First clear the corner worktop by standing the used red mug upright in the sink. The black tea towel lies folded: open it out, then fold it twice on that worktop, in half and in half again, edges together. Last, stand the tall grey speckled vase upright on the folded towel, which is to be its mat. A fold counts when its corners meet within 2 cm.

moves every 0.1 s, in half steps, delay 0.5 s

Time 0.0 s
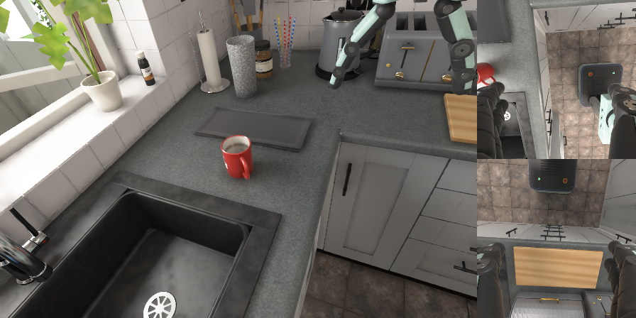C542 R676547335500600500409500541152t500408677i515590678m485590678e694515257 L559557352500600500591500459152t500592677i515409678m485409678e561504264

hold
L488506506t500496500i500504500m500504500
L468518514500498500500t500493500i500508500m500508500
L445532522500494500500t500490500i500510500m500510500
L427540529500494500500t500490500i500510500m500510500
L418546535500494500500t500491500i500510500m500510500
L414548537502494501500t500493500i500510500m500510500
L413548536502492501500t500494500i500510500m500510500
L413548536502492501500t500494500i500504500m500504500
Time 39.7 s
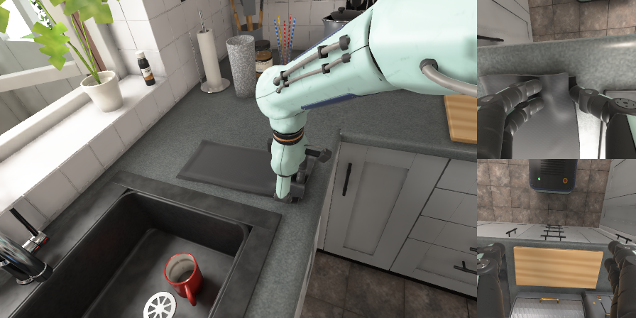C542 R676547335500600500409500541152t500408677i515590678m485590678e694515257 L518627358505599511459512410039t500531675i515469678m485470678e547515280

Lt500502502i500500501
L502504504497500500500t500508502i500494501m500494501
L505504506496500502500t500519502i500484501m500484501
L506506509496500502500t500525502i500478501m500478501
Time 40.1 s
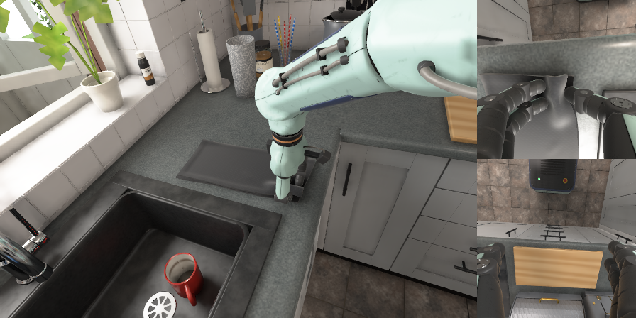C542 R676547335500600500409500541152t500408677i515590678m485590678e694515257 L517627358505599511459512409025t500523674i515475677m485476676e547515280

L504506505t500524501i500481500m500480500
L502506504497498500500t500521501i500485500m500484500
L502508504t500518501i500490500m500491500
R500500500 L501508506497500500500t500515501i500497500m500499500
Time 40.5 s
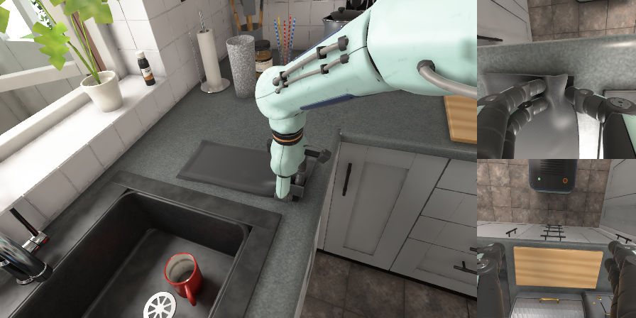C542 R676547335500600500409500541152t500408677i515590678m485590678e694515257 L518627359504599510459511409036t500528675i515469678m485470678e547515281

L502508504i500501500m500502500
L502508504t500498501
L502508504500500500500t500488500i500506500m500505500
L501508506t500480498i500511499m500510499
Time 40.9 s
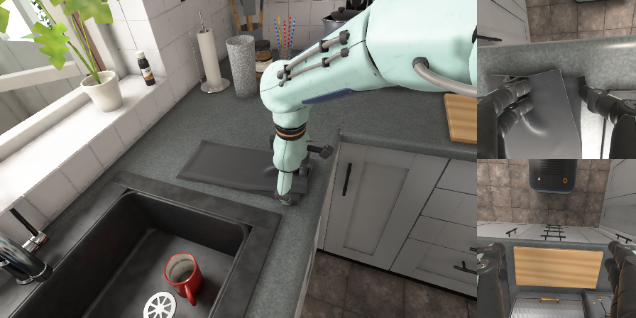C542 R676547335500600500409500541152t500408677i515590678m485590678e694515257 L519627361503600508459508409077t500549676i515449678m485449678e547516283

L503508507t500480498i500512499m500511499
L503506507i500509499m500509499
R500500500 L504504505500500500500t500494500i500507500m500507500
L503504507t500498501
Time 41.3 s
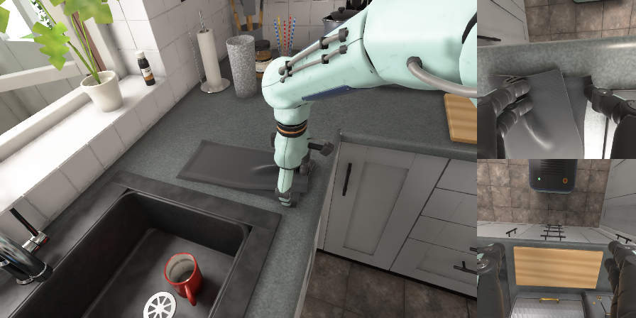C542 R676547335500600500409500541152t500408677i515590678m485590678e694515257 L519627361502600506459506409078t500551676i515451678m485452678e547516284

L503504507t500500501
L504504505498500499500
L504504505t500500501
L502500504500500500500
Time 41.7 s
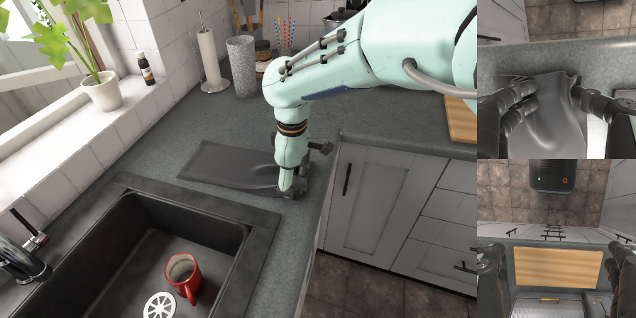C542 R676547335500600500409500541152t500408677i515590678m485590678e694515257 L520627363502600506459506409048t500532674i515462677m485462677e547517285

L500492503503500500500t500500501m500500501
L502480501500500500500
L502470501i500500501
L502466501496500502500
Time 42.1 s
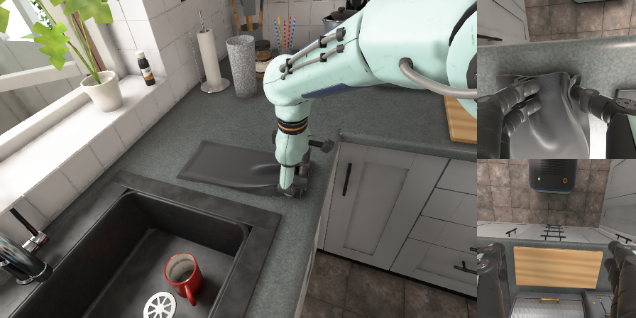C542 R676547335500600500409500541152t500408677i515590678m485590678e694515257 L520627364503600505459506409045t500533676i515465677m485465677e547518286

L500468500496500502500
L499480502496500502500m500501500
Lt500505500i500498500m500498500
Lt500509500i500495500m500495500
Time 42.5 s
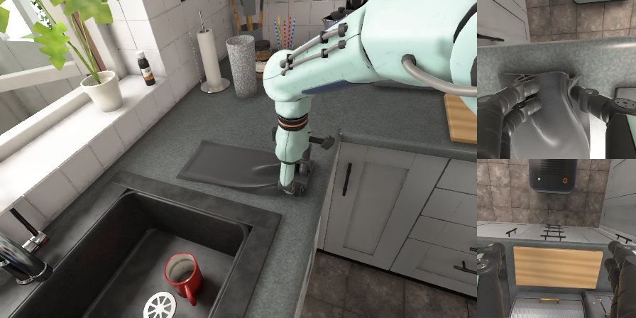C542 R676547335500600500409500541152t500408677i515590678m485590678e694515257 L521623364503600505459506409045t500533676i515465678m485465678e548517285

Lt500511500i500492500m500491500
Lt500511500i500490500m500489500
Lt500509500i500491500m500490500
Lm500494500
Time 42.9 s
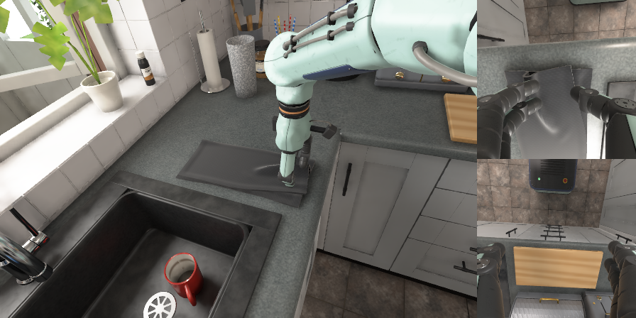C542 R676547335500600500409500541152t500408677i515590678m485590678e694515257 L521619364501600503459503409046t500534676i515465678m485465678e548516285

hold
L502500501
L512500511500496500500t500504500i500496500m500496500
L523502523500492500500
